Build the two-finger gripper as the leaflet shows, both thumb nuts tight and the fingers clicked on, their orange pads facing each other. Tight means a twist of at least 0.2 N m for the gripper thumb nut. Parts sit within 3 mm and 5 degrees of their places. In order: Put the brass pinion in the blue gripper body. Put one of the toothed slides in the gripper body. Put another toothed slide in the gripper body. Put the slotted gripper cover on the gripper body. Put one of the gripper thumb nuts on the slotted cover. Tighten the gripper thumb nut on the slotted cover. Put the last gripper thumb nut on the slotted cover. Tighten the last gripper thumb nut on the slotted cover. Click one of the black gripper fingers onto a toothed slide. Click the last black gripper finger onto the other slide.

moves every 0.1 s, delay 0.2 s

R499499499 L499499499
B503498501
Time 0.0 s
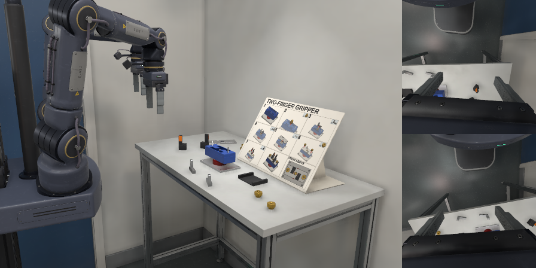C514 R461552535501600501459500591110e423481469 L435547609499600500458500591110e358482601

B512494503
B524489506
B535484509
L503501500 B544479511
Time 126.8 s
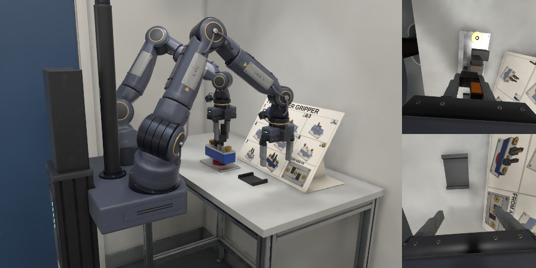C514 R564598535500600499584500555110e504492521 L520590585500600500586500551037e456494609

L498504500500499500500
L498506500
L499506500
L500507500
L500508500
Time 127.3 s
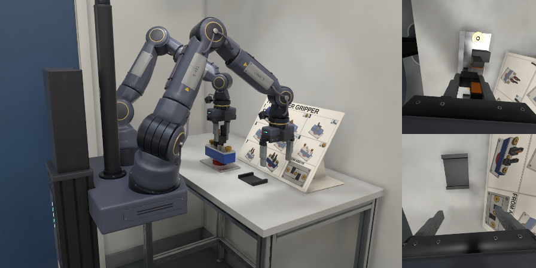C514 R564598535500600499584500555110e504492521 L520592585500600500585500552037e457495609

L499509500
L499508499
L499507499
L500505500
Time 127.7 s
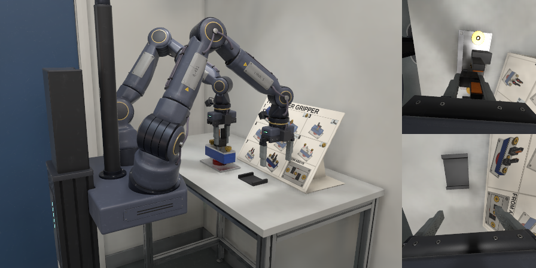C514 R564598535500600499584500555110e504492521 L520595585500600500585500552037e459496609

L499504500
L499503500
hold
hold
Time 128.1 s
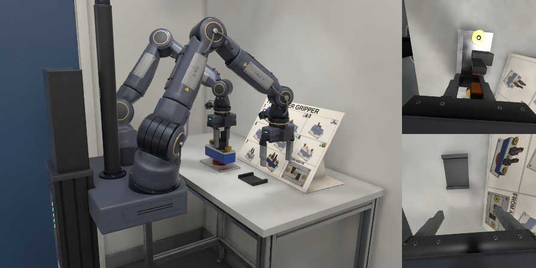C514 R564598535500600499584500555110e504492521 L520597585500600500585500552037e460496609

L499501500
L499499500
L499498500
L499497500
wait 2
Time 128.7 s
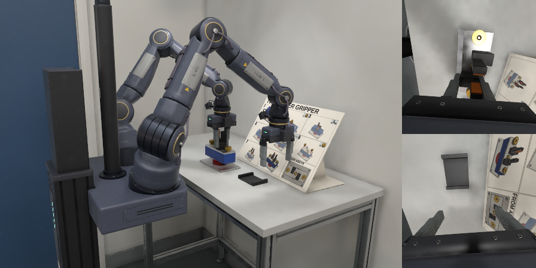C514 R564598535500600499584500555110e504492521 L520597585500600500585500552037e459496610

L500499500
L500500500500500500515
L500500500500500500510
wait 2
L498498500
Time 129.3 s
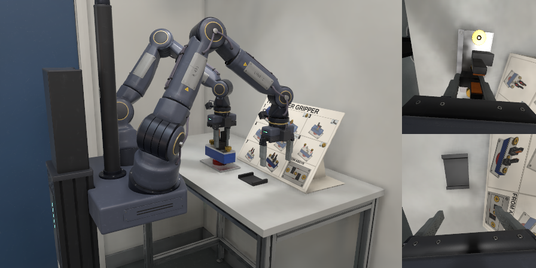C514 R564598535500600499584500555110e504492521 L520597585500600500585500552050e460497610

L498487500
L498474500
L499464499
L498461500500500500540
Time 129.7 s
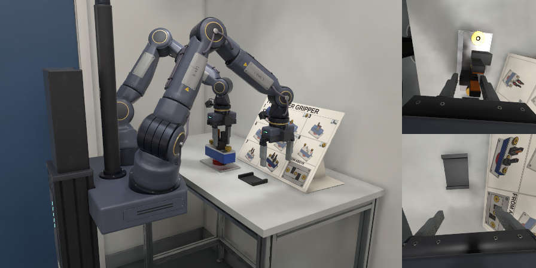C514 R564598535500600499584500555110e504492521 L520592585500600500585500552047e457495609

L492464508500500500540
L484469517500500500540
L474476530500500500540
L466483540500500500540
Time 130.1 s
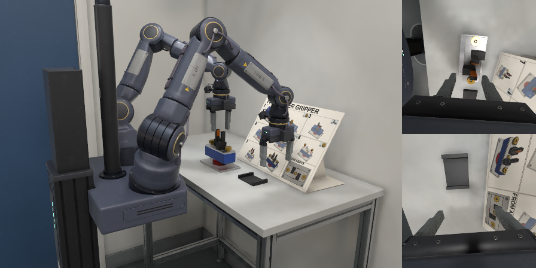C514 R564598534500600499584500555110e504492521 L517577589500600500585500552069e447490609

L460490547500500500527
L459494547
L463495545
L469496537
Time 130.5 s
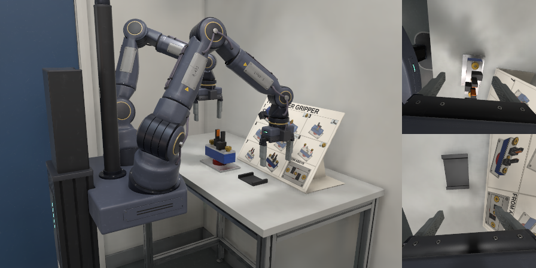C514 R564598535500600499584500555110e504492521 L502572607501600500585499552110e429486610

L479498525
L488499513
L495499505
hold
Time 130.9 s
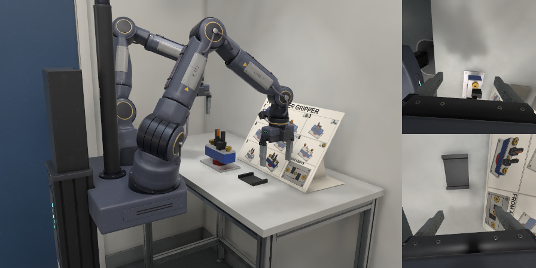C514 R564598535500600499584500555110e505492521 L493572619501600500585500552110e421485609

hold
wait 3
L500500498
hold
hold
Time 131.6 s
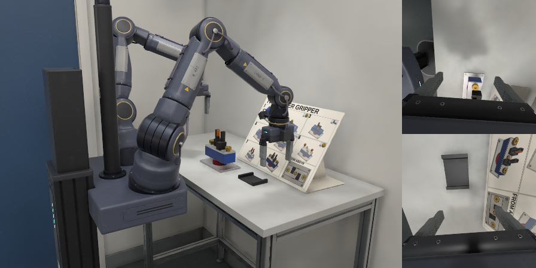C514 R564598535500600499584500555110e504492521 L493572619500600500585500552110e421485609

hold
hold
hold
hold
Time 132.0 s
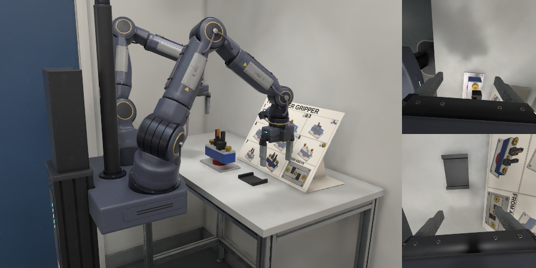C514 R564598535500600499584500555110e504492521 L493572619500600500585500552110e421485609

hold
hold
hold
hold
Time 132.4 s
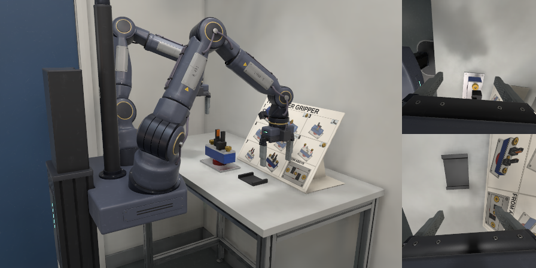C514 R564598535500600499584500555110e504492521 L493572619500600500585500552110e421485609

hold
hold
hold
hold
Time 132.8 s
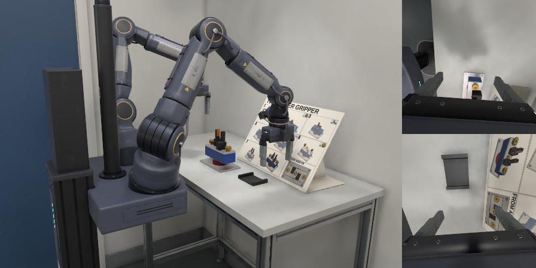C514 R564598535500600499584500555110e504492521 L493572619500600500585500552110e421485609

done
